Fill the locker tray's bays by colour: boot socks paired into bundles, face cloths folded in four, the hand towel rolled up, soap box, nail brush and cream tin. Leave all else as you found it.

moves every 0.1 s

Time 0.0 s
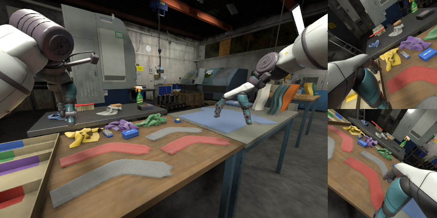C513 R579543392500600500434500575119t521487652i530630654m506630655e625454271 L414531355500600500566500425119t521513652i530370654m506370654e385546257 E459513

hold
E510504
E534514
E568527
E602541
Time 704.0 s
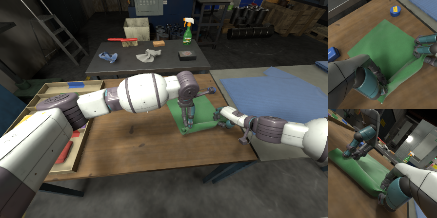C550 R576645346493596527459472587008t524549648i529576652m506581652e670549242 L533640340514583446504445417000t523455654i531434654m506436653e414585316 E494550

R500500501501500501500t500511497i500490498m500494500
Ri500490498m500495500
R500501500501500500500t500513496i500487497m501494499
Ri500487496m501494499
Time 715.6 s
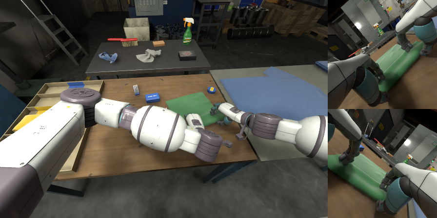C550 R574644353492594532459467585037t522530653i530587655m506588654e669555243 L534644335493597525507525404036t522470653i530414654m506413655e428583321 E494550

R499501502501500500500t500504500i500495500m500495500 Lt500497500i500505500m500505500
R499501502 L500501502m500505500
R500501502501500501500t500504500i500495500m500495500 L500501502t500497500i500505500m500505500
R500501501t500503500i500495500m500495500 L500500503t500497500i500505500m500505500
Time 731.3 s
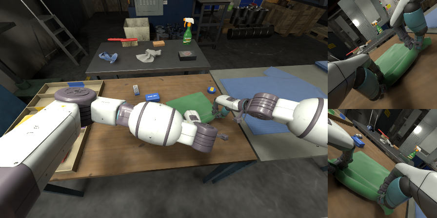C550 R573640357496599514458486590001t522543654i530563655m506564654e667558250 L533645340495598521508521403002t524450651i530427655m505429654e425582321 E494550

L498493503496500499500
L499492504495500499500i500519493
L500492504496500499500
L500494502497500499500
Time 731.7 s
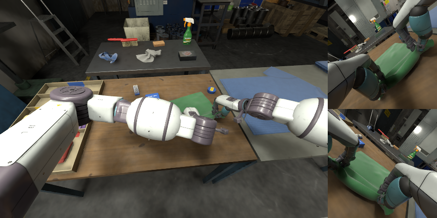C550 R573640357496599514458486590001t522543654i530563655m506564654e667558250 L532642341496599515508515401001t525450651i531427655m505430653e423580321 E494550

R500500500 L500496501t500479492m501507497
L500498500499500500500
hold
hold
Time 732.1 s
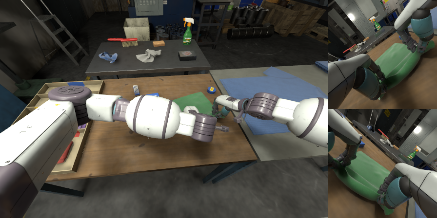C551 R573640357496599514458486590001t522543654i530563655m506564654e667558250 L532641341496599513508513401001t524450651i530427655m505430654e422580321 E494550

Lt500479491i498519492m500508497
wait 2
Lt500478491i499520492
R500499500499500500500 L500498501499500500500
R499496501498500500500 L499495503498500499500
R498493503496500499500 L499491505497500499500e496492502
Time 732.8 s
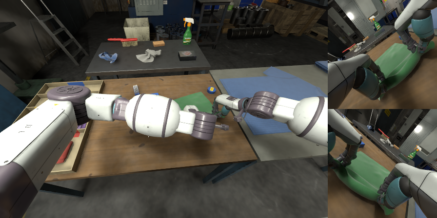C550 R573639357496599512458487590001t522542654i530563655m506564654e667558251 L532640342497599511508512401001t524450651i530427655m505430654e422580321 E494550

R497491504495500498500 L498488506496500499500
R497490506494500498500 L498486507495500499500
R497490506494500498500 L498486507494500498500
R497491508493500498500 L498488508494500498500
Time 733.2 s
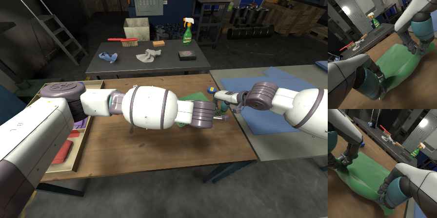C551 R572635359499600504458496591000t522542654i530563655m506563654e666560254 L531635344499600504508504400001t524450651i530427655m505430654e419577321 E494550

R497493509492500498500 L497490510493500498500
R497494511491500498500e492508520 L496492513491500497500
R497496512491500498500 L496494516491500497500e491494499
R497496513490500497500 L496496517490500497500e492494499
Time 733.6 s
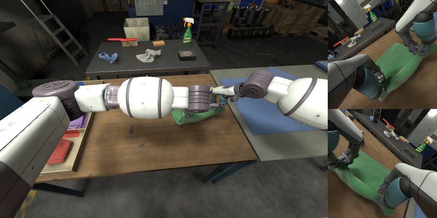C551 R571633363501600492458508590000t522542654i530563655m506563654e663563262 L530632349502600492508492401001t524450652i530428655m505431654e416575321 E494550

R497498513490500497500 L496497516490500497500
R496500515489500497500 L495499515489500497500
R496502516488500496500 L495501515488500496500
R496501515489500496500t503534487 L496501514489500496500
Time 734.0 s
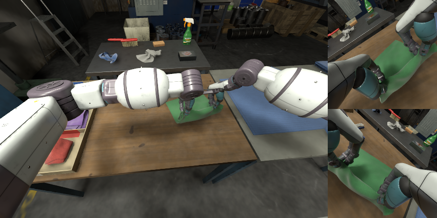C550 R570633368506597476459524588000t522542654i530563655m506563654e656569273 L529632354506597476508476403000t524450652i530428655m505431654e413574320 E494550

R496502512491500497500 L497502511491500497500
R498501508494500498500 L499500507495500498500
L500499503498500499500
Lm501507497
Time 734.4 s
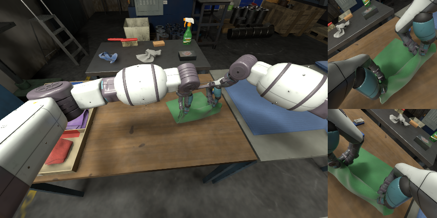C551 R569633371508595470459531586000t522542654i530563655m506563654e652572279 L528632357508595470507469405000t524450652i530428655m505431654e413575320 E494550

hold
hold
hold
R499501502498500499500 L499501502498500500500
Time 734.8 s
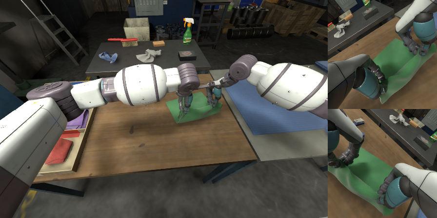C551 R569633371508595470459531586000t522542654i530563655m506563654e652572279 L528632357508595470507469405000t524450652i530428655m506431654e413575320 E494550

R498502505496500499500 L498502504496500499500
R496504509494500498500 L498503508494500498500
R496505512492500498500 L497505510492500498500
R496506513491499497500 L497504511491500498500e502500501
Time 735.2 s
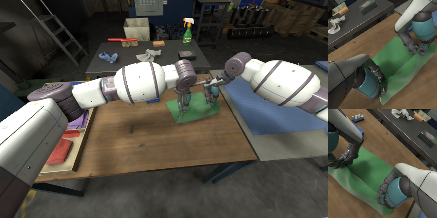C550 R568634374510592461460540583000t522542654i530563655m506563654e648574285 L527633359510592461506461408000t524451652i530428655m506431654e413576320 E494550

R497507512491499497500 L497505511491500498500e502500501
R497507510492500497500i499480491 L497505510492500497500
R498507508492500497500 L497507509492499497500
R498508508491500497500 L497509509491499497500
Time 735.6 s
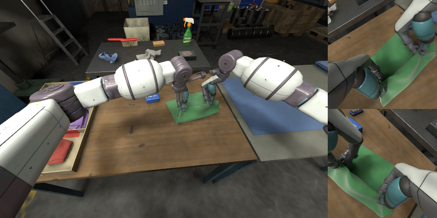C550 R567637378513586451461550577000t522542654i529563655m506563653e640577293 L526635363513586451505450414000t524451652i530428655m506431653e414577320 E494550

R498510508491500497500 L497510509491500497500
R498511509491500497500 L498511510491500497500
R498509508491500497500 L499510509492500498500
R498509507491500498500 L499511508492500498500
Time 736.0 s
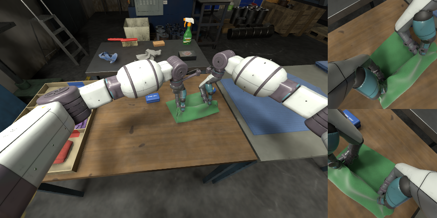C551 R567641380516578440463562570000t522542655i529563655m506562653e633579301 L526639366516578440503439421000t524451652i530429654m506432653e417580319 E494550

R498510505492500498500 L498511507492500498500
R498508504493499498500 L498510505493500498500t501476490
R498505504495499498500 L499506504495500498500
L500503502
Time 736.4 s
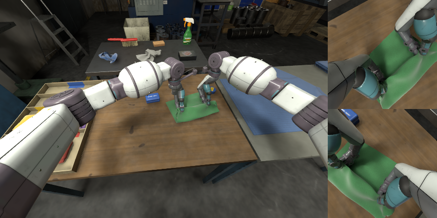C551 R566643382518572433464568564000t522542655i529562655m506562653e626580306 L525642368518572433502432427000t524451652i530429654m506432653e420582319 E494550

L500501500
hold
hold
hold
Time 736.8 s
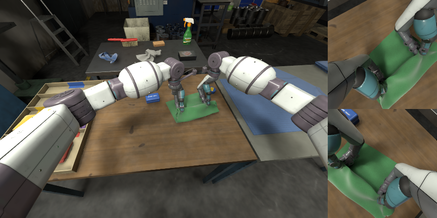C550 R566643382518572433464568564000t522542655i529562655m506562653e626580306 L525642368518572433502432427000t524451652i530429654m506432653e420583319 E494550

hold
L500500501499500500500
L500500500500500500500t500479492i499517494
R500500501503500501500t502527490i500486494m500496498 L500499501503500501500t500484494i499514495m500504498
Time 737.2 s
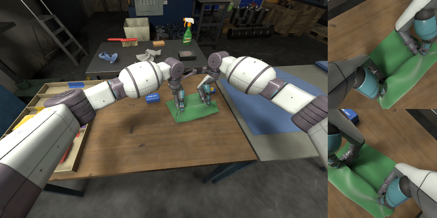C551 R566643382518572433464568564000t522542655i529562655m506562653e626580306 L525642368518572433502432427000t524451652i530429655m506432653e420583319 E494550

R500499502506501502500t501516496i500496498m500501500 L499500502506500502500t499486495i499512496m500503499
R501498502511501503500t500505498i500510501m500508501 L499499503510500503500t499491497i500509497m500501499e493491502
R501497502514500504500t499507499i499504500m500504501 L500500502514500504500t498498499i500503498m501498500
R502497500516500504500t499504498i499505498m500505500e525496478 L501498501516501504500t498507501i500496500m500493501
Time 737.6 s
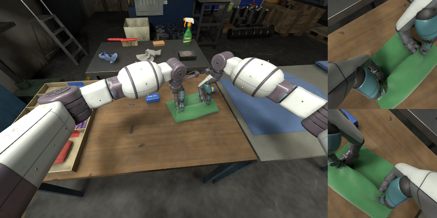C551 R566643383515582445462556574005t522544654i530570656m506570655e631580301 L525643369514583446505445417003t523452652i530428655m506430654e418580319 E494550

R501498499516501504500t499504499i500501498m500502500e525495476 L501499499516501504500t498505501i500499500m500497501
R501497498516501505500t499500498i500504498m500505499 L500498499515500504500t498508501i500496500m500494501
R501497497515500505500t500500499i500502499m500503500 L501498497515500504500t499503500i500499500m500498500
R502497494514500505500t500495499i500504499m500505499 L502499494514500504500t500505500i500496500m500496500
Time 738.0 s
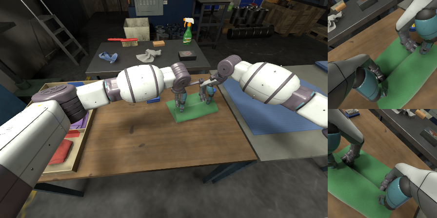C551 R566642383510593464460536584009t521545653i530575654m506575655e641579292 L525642370509593464506464407015t521460653i530425655m506424655e415578319 E494550

R503497492514500504500t500495500i500504500m500503500 L503498492513500504500t500501500i500499500m500499500
R504496489514500504500t500492500i500506500m500504500 L503496490513500504500t500504500i500496500m500496500
R504496486513500504500i500503501 L503495487513500504500t500501500i500499500m500499500
R504495485513500504500t500493501i500504501m500505500 L503495486513500504500t500504500i500496500m500496500e500495502
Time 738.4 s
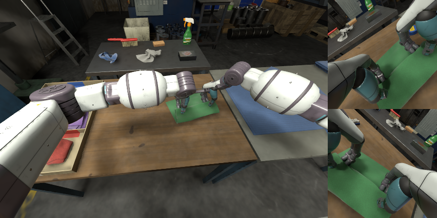C551 R567641379505598483458518589023t521537652i530580654m506579654e650577281 L526641366505598482508482402021t521463653i530422655m506421655e413577319 E494550

R504495485513500504500t500497501i500502501m500503500 L504496485513500504500t500501500i500499500m500499500
R504497486513500504500t500495500i500505500m500505500 L504497485512500504500t500504500i500496500m500496500
R504500486512500504500t501499500i500501500m500501500 L504498485512500503500t500501500i500499500m500499500
R503501488511500504500t501496500i500504500m500504500 L503500487511500503500t500504500i500496500m500496500
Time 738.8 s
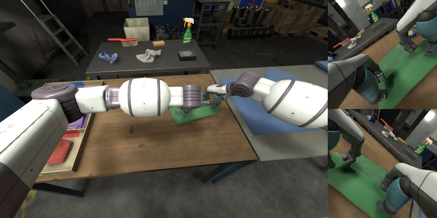C550 R569640375500600500458500591031t521532653i530584654m506584654e657573269 L527640361500600500509500400027t521465653i530419655m506418655e414577320 E494550

R503500489510500503500t500498500i500501500m500502500 L503500488510500503500t500501500i500499500m500499500
R503500489510500503500t500495500i500505500m500505500 L504501488510500503500t501504500i500496500m500496500e509499503
R504501488509500503500t500498500i500501500m500501500 L504500487510500503500t501501500i500499500m500499500
R504502487509500503500t500496500i500504500m500504500 L504501486510500503500t500505500i500496500m500496500
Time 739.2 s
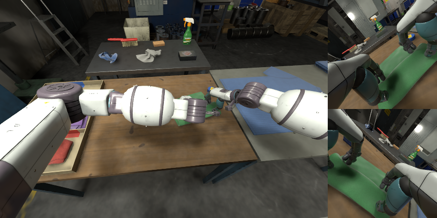C551 R570639371496599514458486590038t521529653i530588654m506588654e662569260 L528639356497599514508514401033t521468653i530415655m506415655e417577320 E494550

R504502487510500503500t500498500i500501500m500501500 L503502487510500503500t500501500i500499500m500499500
R503503487510500503500i500502500m500502500 L503503487510500503500t500504500i500496500m500497500
R503503488509500503500t500501500i500499500m500499500 L503503489509500503500t500501500i500499500m501500500
R502503490507500502500t500504500 L503503491507500503500
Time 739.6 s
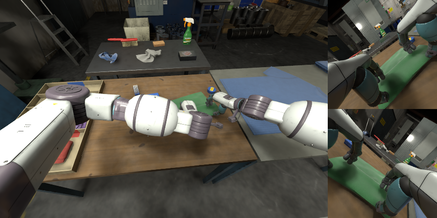C550 R571640366492596527459472587041t521527653i530589654m506589654e665565252 L529640352493596527508528404039t521471653i530412655m506413655e421579321 E494550

R502502494506500501500t500501500 L502502494506500502500m500501500e509499502
R500501497t500502500i500499500m500499500
Rt500499500 L500500499
hold
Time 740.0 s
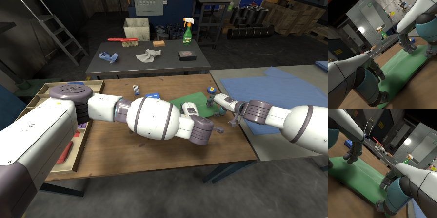C550 R571641365492595531459469586038t521529653i530588654m506588654e666565250 L530641351492595531507532406038t521471653i530413655m506413655e423579321 E494550

hold
hold
R500500499499500500500t500498500i500501500m500501500 L500500499499500500500t500501500i500499500m500498500
R500500499498500500500i500502500m500502500 L501501497497500500500
R500501499497500499500t500497500i500504500m500504500 L501501495495500499500t500504500i500496500m500495500
